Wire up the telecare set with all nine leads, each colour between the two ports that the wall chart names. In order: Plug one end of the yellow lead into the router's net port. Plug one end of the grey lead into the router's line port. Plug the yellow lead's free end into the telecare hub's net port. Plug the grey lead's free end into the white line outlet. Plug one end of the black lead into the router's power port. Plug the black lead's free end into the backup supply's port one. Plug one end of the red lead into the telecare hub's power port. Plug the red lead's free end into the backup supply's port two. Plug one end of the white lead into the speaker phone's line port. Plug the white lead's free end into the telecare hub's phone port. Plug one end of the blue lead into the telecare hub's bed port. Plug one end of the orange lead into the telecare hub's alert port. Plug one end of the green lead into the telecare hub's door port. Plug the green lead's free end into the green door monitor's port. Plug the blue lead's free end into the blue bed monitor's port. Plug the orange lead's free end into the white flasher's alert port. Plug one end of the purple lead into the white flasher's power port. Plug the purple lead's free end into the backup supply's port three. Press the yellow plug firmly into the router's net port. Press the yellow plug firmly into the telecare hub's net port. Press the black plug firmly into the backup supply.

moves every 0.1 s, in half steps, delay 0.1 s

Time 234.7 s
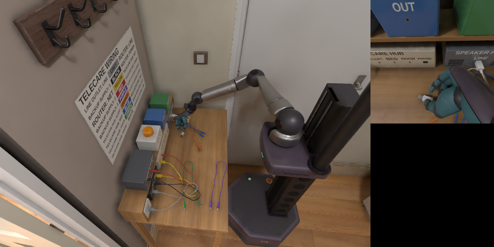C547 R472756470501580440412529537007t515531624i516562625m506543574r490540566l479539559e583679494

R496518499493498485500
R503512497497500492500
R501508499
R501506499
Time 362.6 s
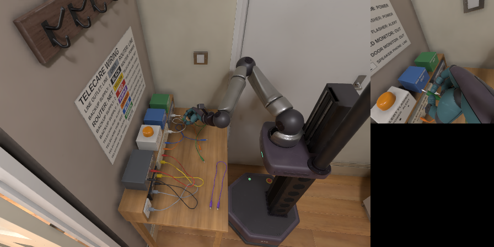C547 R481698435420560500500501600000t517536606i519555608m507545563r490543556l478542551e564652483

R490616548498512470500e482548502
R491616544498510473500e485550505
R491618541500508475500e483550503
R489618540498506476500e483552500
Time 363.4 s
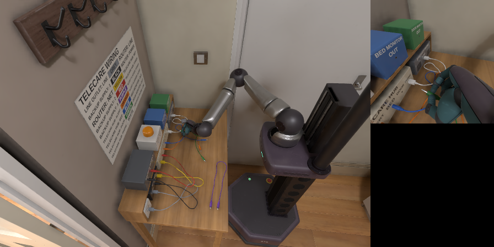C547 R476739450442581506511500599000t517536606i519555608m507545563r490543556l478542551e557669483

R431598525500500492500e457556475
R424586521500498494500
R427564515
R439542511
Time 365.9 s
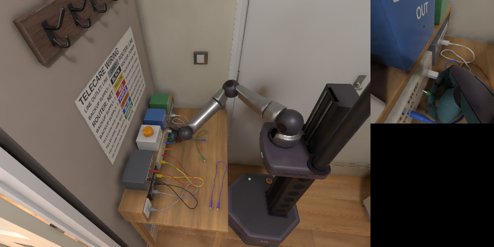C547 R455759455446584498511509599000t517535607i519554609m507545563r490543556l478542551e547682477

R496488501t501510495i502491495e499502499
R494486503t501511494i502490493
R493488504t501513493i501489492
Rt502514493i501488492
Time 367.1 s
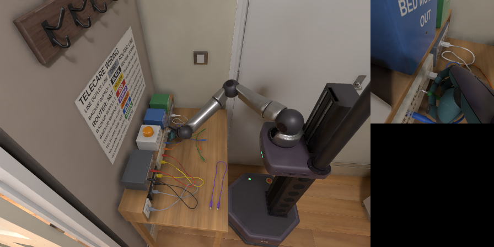C547 R454758456446584498511509599000t516536607i520554609m507545563r490543556l478542551e547682477

R518498498
Rt503510495i501491494
Rt503507497i500493496
hold
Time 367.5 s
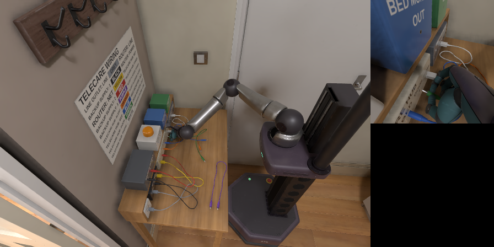C547 R456757455446584498511509599000t517536607i521554609m507545563r490543556l478542551e549681478

hold
Ri501494496
hold
R500500500
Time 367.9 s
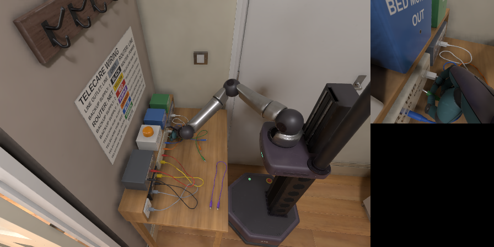C547 R456757455446584498511509599000t518535607i519554609m507545563r490543556l478542551e549681478

R500510500
R497516500
R494514500
R492506500
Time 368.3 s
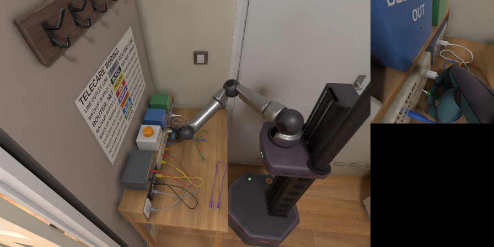C547 R456759455446584498511509599000t518536607i519554609m507545563r490543556l478542551e548682478

R492502500
R494498500
R496496501
R497490503t501508496i502492495
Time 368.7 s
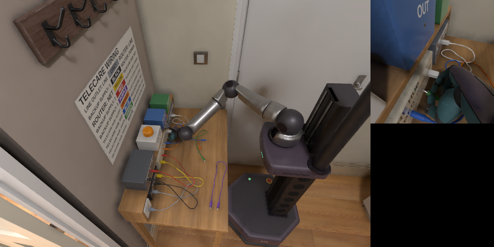C547 R455760455446584498511509599000t518536607i519554609m507545563r490543556l478542551e547683477

R496486501t501510495i502491494
R494486503t501511494i502490493
R496488504t501512493i502489492
Rt502513492i503487491
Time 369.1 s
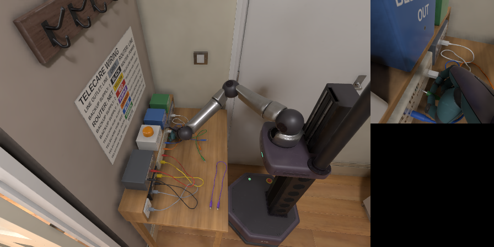C547 R455759455446584498512510599000t518536607i520554609m507545563r490543556l478542551e547682477

Ri502487491
R497498503500498500500
hold
hold
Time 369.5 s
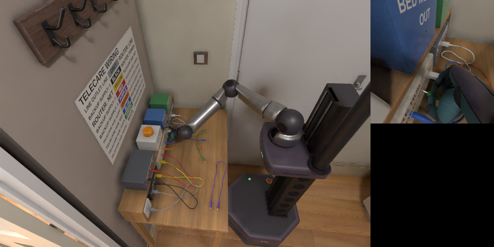C547 R454758455446584498511509599000t517536606i519554609m507545563r490543556l478542551e547682477

hold
hold
R507496501
R517496500
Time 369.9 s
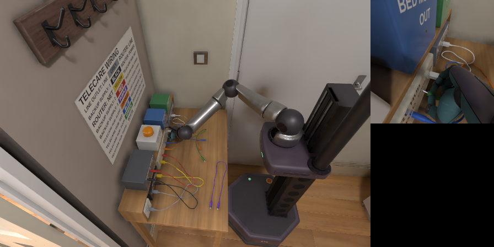C547 R454758455446584498511509599000t517535606i519554609m507545563r490543556l478542551e547682477

R518498501
Rt501510495i502491494
R506498500t501507497i502494496
hold
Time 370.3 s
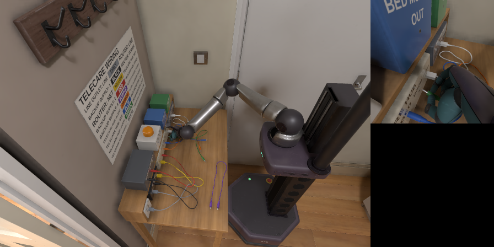C547 R456758456446584498510509599000t518535607i519554609m507545563r490543556l478542551e549681478

hold
hold
hold
R501504499500502500500e497512497
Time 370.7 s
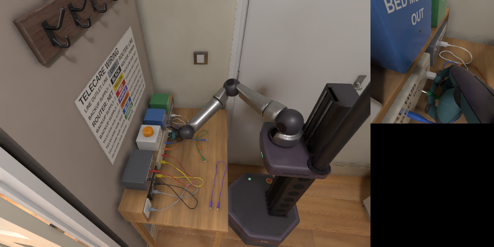C547 R456758456446584498510509599000t518535607i520554609m507545563r490543556l478542551e549681478

R499510499500504500500
R496512499
R493506499
R492502500
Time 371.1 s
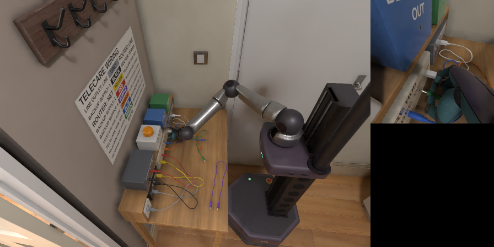C547 R456759456446584499512509599000t518535607i520554609m507545563r490543556l478542551e548683477

R492498500i500493495
R493494502t501509496i500491495
R494490500500500500500t501510495i501490494
R499488501t501509496i501492495
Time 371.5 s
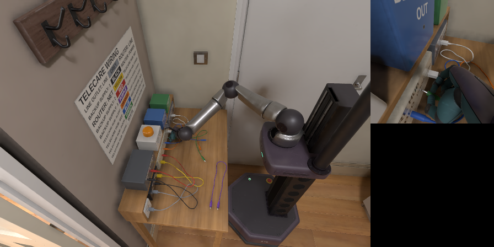C547 R455759455446584499512509599000t518535607i519554609m507545563r490543556l478542551e547683476

R499484501t501508496i501493495
Rt502509496i502492495
Rt501511494i502490494
R499494499t501512493i502489493
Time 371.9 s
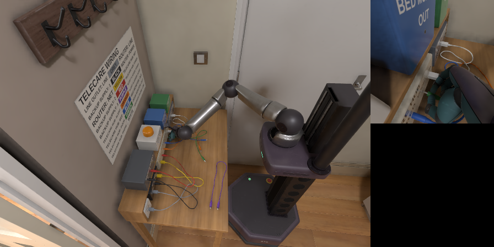C547 R455758456446584499513509599000t518535607i519554609m507545563r490543556l478542551e547682476

Rt501513493i502488492
R499496499t502514492i502487491
hold
Rt502512493i502488492
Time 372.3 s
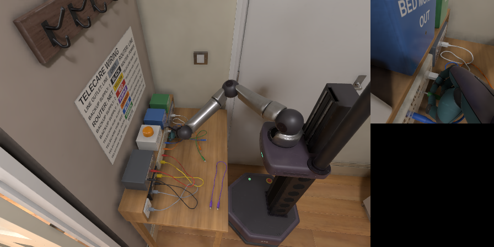C547 R454757455446584499513509599000t516536607i519555609m507545563r490543556l478541551e547682476

Rt502511494i502489493
Rt503513493i503488492
R496496499t502514492i501486491
hold
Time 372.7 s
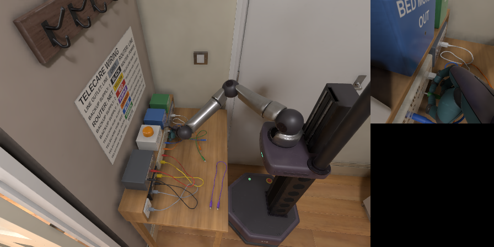C547 R454757456446584499513509599000t516536607i519555609m507545563r490543556l478541551e547682477

R497498500t503513493i503487492
Rt503514492i503486490
hold
R500498500
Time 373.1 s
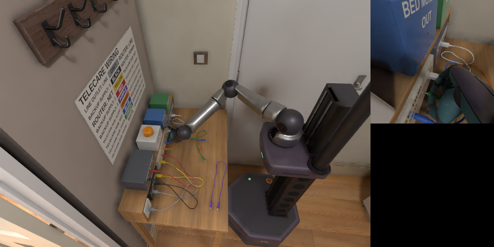C547 R454757456446584499513509599000t516536607i518555610m507545563r490543556l478541551e547682476

hold
Rt503515491i503485489
R497498500t504520487i505481485
R493498499t504521487i505480485
R490496499
R487496499
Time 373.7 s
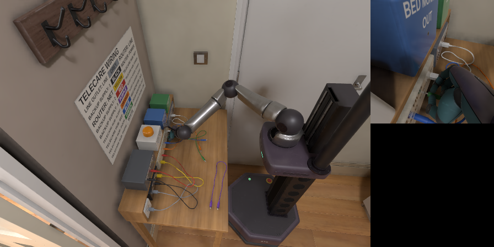C547 R453757456446584499513509599000t516536607i518555610m507545563r490543556l478541551e546682476

R487496499
R486496500
R483496500
R483496500
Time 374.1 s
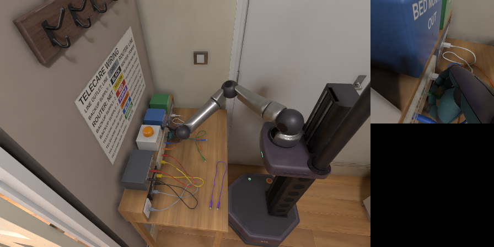C547 R452757456446584499513509599000t516536607i518555610m507545563r490543556l478541551e545682475

R486498500
hold
hold
R496496499
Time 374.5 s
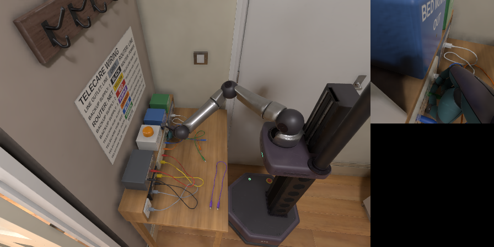C547 R451757456446584499513509599000t515537607i518555610m507545563r490543556l478541551e545682475

R500496497
Rt504515491i503486489m500500502r500499502l500500501
Rt503503498i501498495m500499507r500498506l501499503
Rt502495500i499507497m499499507r500499506l501498507
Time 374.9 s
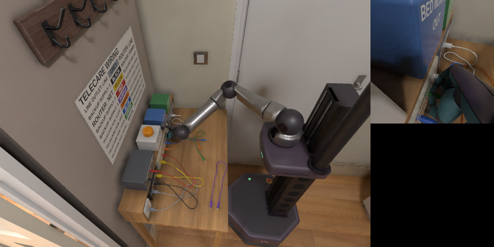C547 R451757456446584499513509599000t516537607i519556610m507545564r490542557l478541552e545682475

Rt502493501i499508498m499500506r500498508
R503498500t501493501i499508500m500500506r500499505l500499505
Ri499505501m500499504l500500504
Rm500500502r500500501l500500504
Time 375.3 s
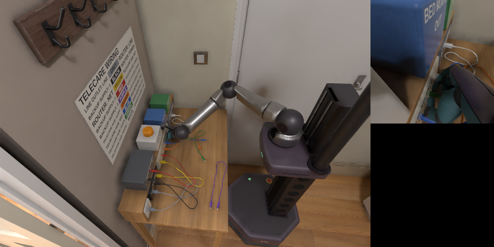C547 R450757455446584499512509599007t517531607i518562607m506544573r490540565l478539559e545682475

R503498503t500499500i499503501
R511488503l501500501
R524474501500496500500e522490518
R556454493500478500500t500501500
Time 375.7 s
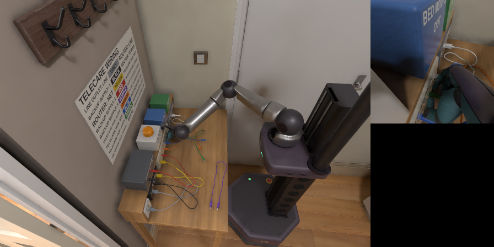C547 R451756455446584499512509599009t517530607i518564608m506544574r490540566l479539562e545681475

R586440483501454501500i500499500l500500498
R600444474503430500500
R596456467503414500500i500498500e633436567
R584470462504406499500e631444554
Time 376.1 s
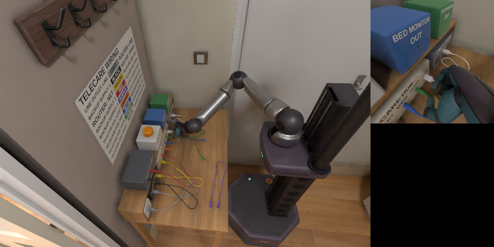C547 R464747453448584486486508599008t517530607i518564608m506544574r490540566l479539560e558673484

R576478459503404500500e627446542
R570484456504402501500e611440526
R567490456503402503500e588426510
R563494455503402503500e554408491
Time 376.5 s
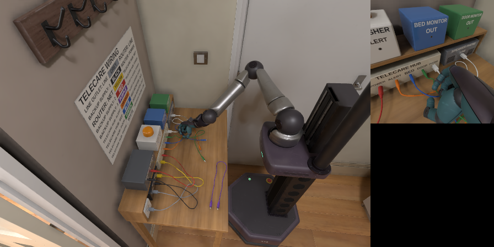C547 R477744445463585463436506577008t517531607i518563608m506544574r490540566l479539560e578664491

R559500456501402501500e514384469
R556504457500402503500
R553506457500402506500
R550510457500404506500e415406427
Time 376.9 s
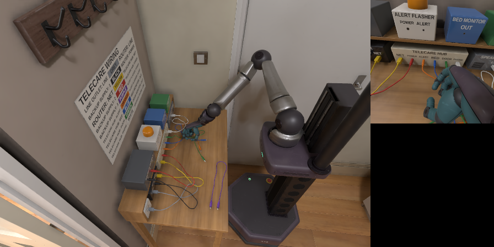C547 R488745437488585449405504530008t517531607i518563608m506544574r490540566l479539560e583647488

R550518454500404506500
R550532451500404503500
R547546451500408503500
R539554457500432500500
